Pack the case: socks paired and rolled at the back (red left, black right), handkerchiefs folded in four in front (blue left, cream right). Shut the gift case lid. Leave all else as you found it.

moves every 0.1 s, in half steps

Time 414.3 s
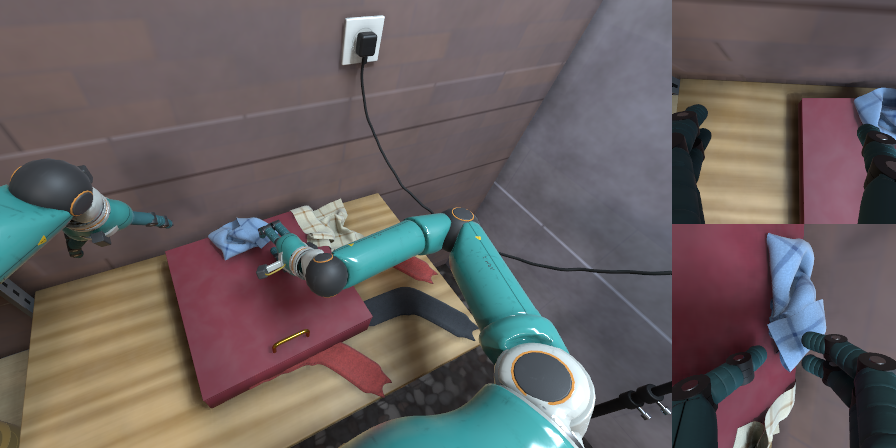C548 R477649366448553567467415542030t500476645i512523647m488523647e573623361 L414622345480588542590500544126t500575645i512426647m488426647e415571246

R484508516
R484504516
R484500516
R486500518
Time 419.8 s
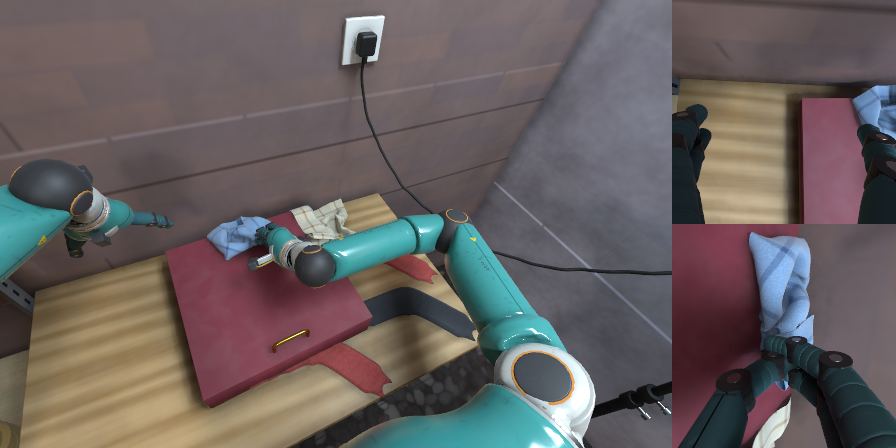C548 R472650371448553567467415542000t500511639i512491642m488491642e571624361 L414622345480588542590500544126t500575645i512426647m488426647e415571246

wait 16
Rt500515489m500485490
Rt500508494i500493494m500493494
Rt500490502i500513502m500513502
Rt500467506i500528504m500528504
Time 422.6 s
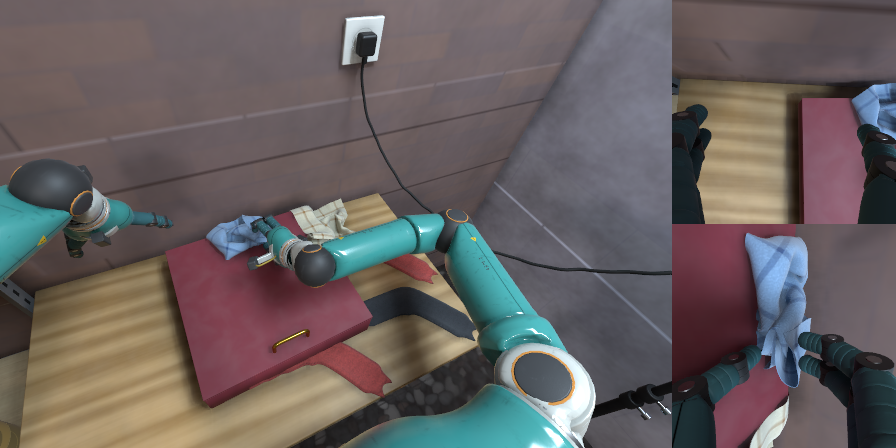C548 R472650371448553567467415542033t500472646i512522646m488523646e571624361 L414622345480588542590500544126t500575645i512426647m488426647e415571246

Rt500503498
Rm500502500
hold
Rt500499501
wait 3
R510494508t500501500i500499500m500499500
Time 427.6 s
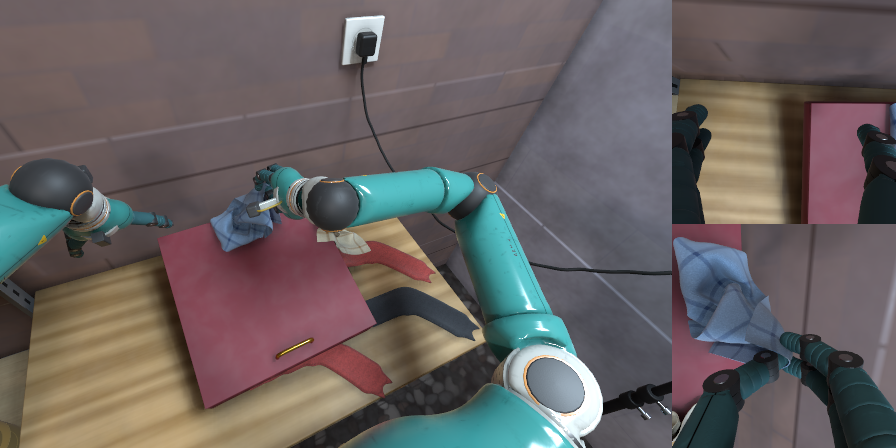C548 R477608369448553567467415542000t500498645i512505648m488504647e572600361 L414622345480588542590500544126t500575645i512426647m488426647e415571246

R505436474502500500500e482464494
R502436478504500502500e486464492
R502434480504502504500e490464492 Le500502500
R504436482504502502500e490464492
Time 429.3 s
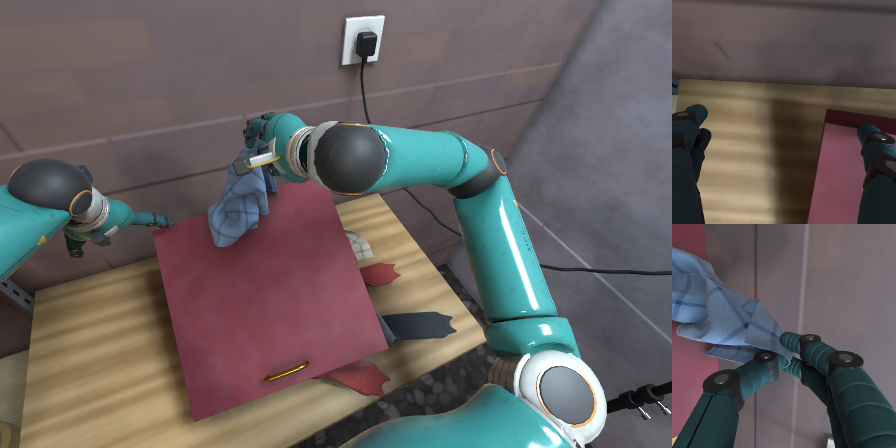C548 R478578360446547570471412537000t500498645i512505648m488504647e565582357 L414622345480588542590499544126t500575646i512426647m488426647e415572246

hold
hold
hold
hold
hold
Lt500499500
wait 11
Lt500499501
hold
hold
hold
hold
hold
hold
hold
Lt500499500
hold
hold
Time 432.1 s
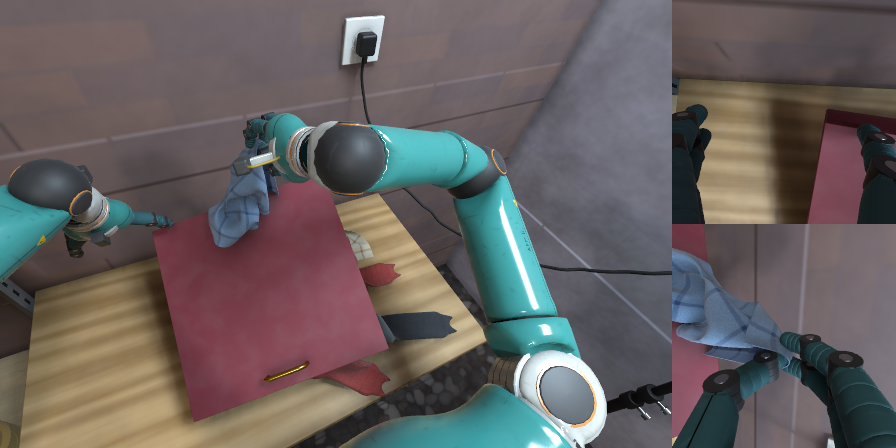C548 R478578360446547570471412537000t500498645i512505648m488504647e565582357 L414622345480588542590499544126t500575645i512426647m488426647e415572246

hold
hold
hold
hold
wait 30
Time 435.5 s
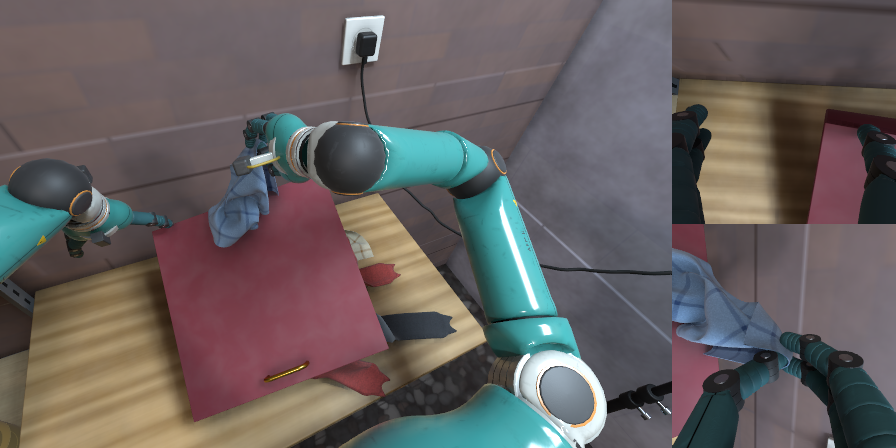C548 R478578360446547570471412537000t500498645i512505648m488504647e565582357 L414622345480588542590499544126t500575645i512426647m488426647e415572246

R500514504
R498530510498500498500
R498538512
R496534510498500498500e510514506
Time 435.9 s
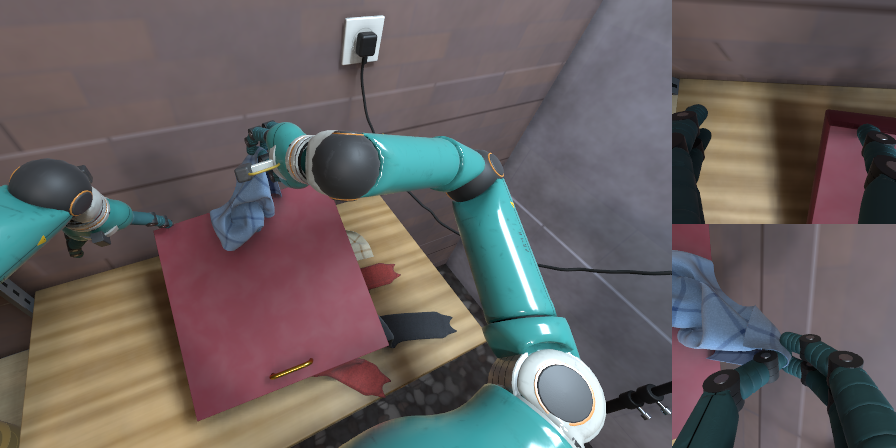C548 R477583361446548569470412538000t500498645i512505648m488504647e566586358 L414622345480588542590499544126t500575645i512426647m488426647e415572246

R496534510498500498500
R498536510498500498500
R498538508496500498500
R496536508
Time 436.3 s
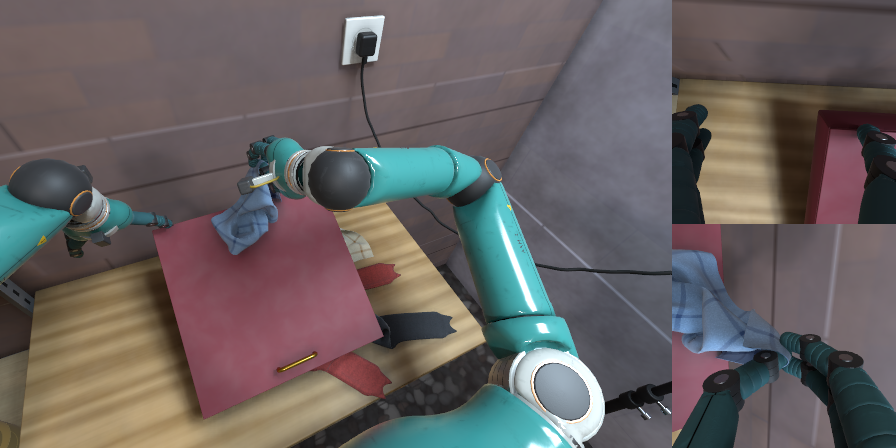C548 R477592364447551568469414540000t500498645i512505648m488504647e567590359 L414622345480588542590500544126t500575645i512426647m488426647e415572246

R496534510498500498500
R496536510
R496536510498500498500
R498536510498500498500 Lt500501500
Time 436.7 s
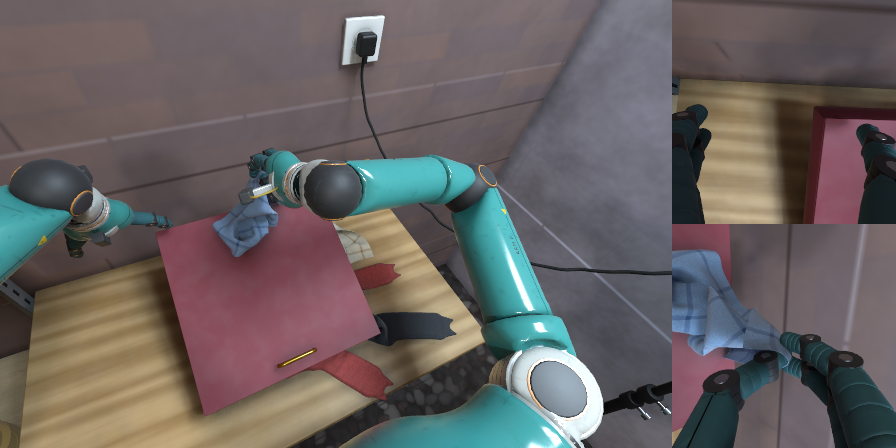C548 R476599366448552568468414541000t500498645i512505648m488504647e568594360 L414622345480588542590500544126t500575646i512426647m488426647e415572246

R498530508
R498526506
R498522506
R498522506
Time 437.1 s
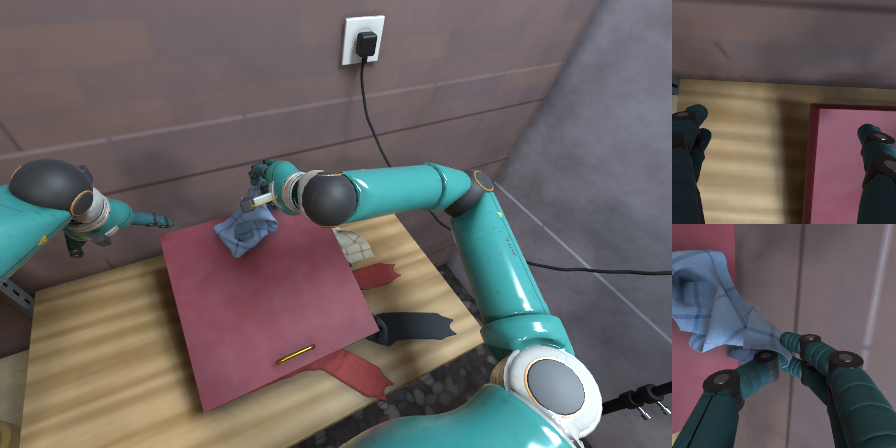C548 R475606368448553567468415541000t500498645i512505648m488504647e569598361 L414622345480588542590500544126t500576646i512426647m488426647e415572246

R498522506e508506502
R498520506
R498520506
R498524506
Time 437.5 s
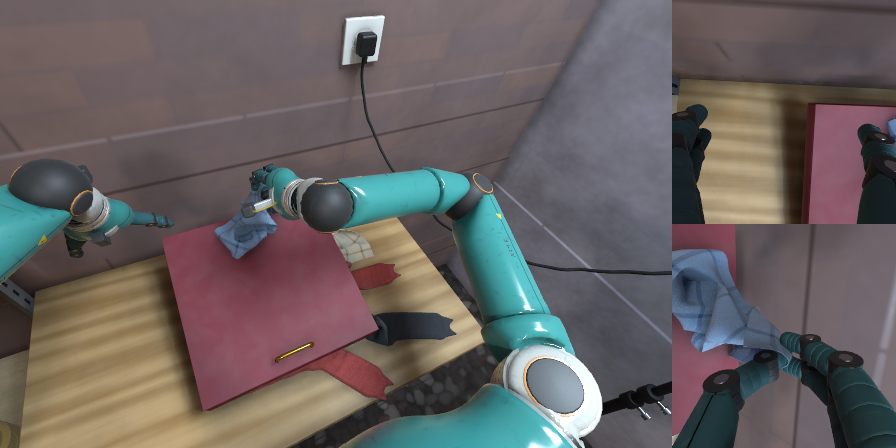C548 R475611370448553567468415541000t500498645i512505648m488504647e570600361 L414622345480588542590500544126t500576646i512426647m488426647e415571246

R498524508
R498522508
R498522508
R498522508
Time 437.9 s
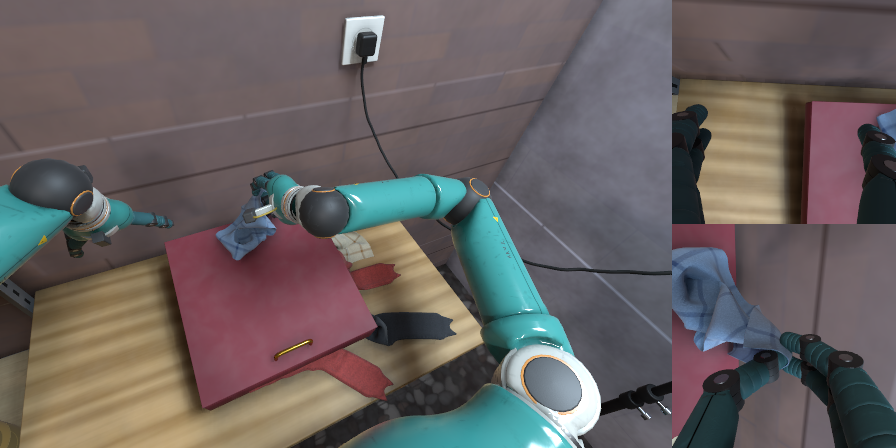C548 R474616372448553567468415541000t500498645i512505648m488504647e571604362 L414622345480588542590500544126t500576646i512426647m488426647e415571246

R500522506
R500522506
R498522506
R498522506
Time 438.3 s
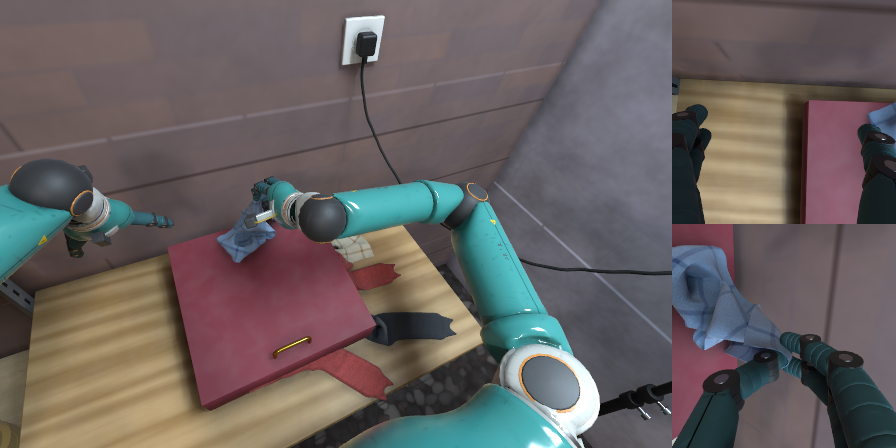C548 R473622374448553567468415541000t500498645i512505648m488504647e571607362 L414622345480588542590500544126t500576646i512426647m488426647e415571246

R498522506
R496520506
R498514504
hold
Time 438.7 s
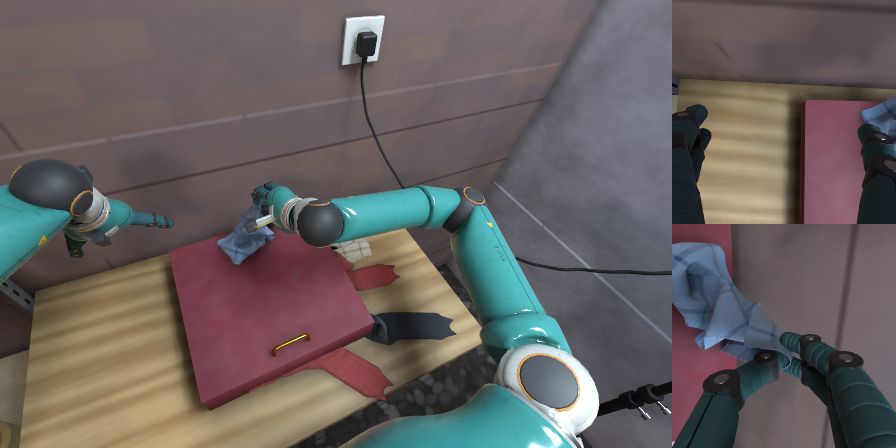C548 R473626375448553567468415541000t500498645i512505648m488504647e572610362 L414622345480588542590500544126t500576646i512426647m488426647e415571246

hold
hold
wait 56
R502520510e510504500
R504536520
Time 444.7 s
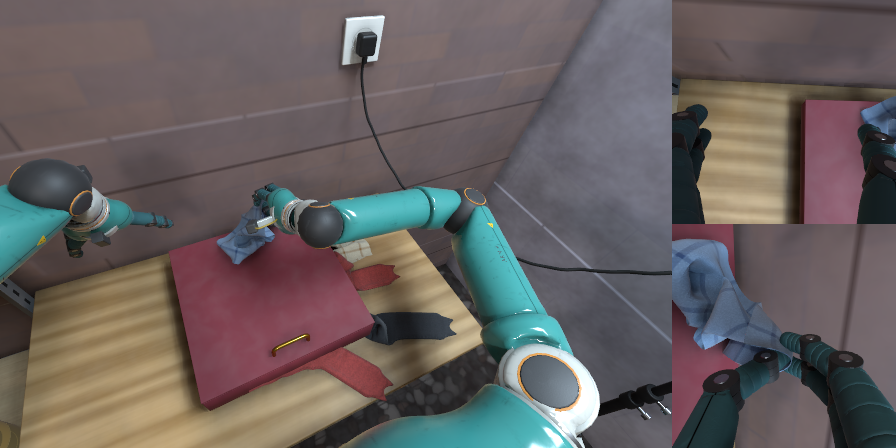C548 R473629376448553567467415541000t500498645i512505648m488504647e572610362 L414621345480588542590500544126t500576646i512426647m488426647e415571246

R504528516
R500512506
hold
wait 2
R498500500
